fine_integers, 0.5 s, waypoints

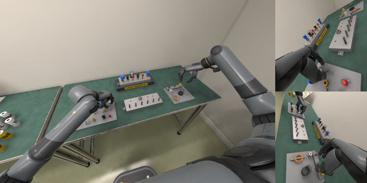R 544 -459 140, 2 4 -100, 67 75 4, 31, tips 17 23 123, 26 70 124, 6 71 125, -15 71 121. L 533 77 46, 2 -3 -100, -80 59 -4, 11, tips 17 -26 123, 25 -64 124, 6 -44 74, -13 -40 66. Base. Head -14 45. Camera 129 -19 533, 69 -17 -71, -24 -97 0
54401,-45878,14035,11178,29337,634,3066,1705,2304,12311,2562,6989,12429,560,7050,12498,-1473,7103,12117,53299,7682,4622,-14128,27983,-624,1095,1709,-2648,12265,2507,-6393,12370,560,-4393,7386,-1315,-4050,6574,0,0,0,-2386,7837

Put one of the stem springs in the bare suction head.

54387,-45884,14096,11210,29314,592,3135,1710,2207,12322,2547,7038,12437,560,7038,12513,-1513,7140,12121,53124,7717,3729,-14135,27978,-626,898,1704,-2887,12333,2549,-6468,12472,560,-4398,7520,-1313,-4049,6591,-3,0,2,-2381,7839
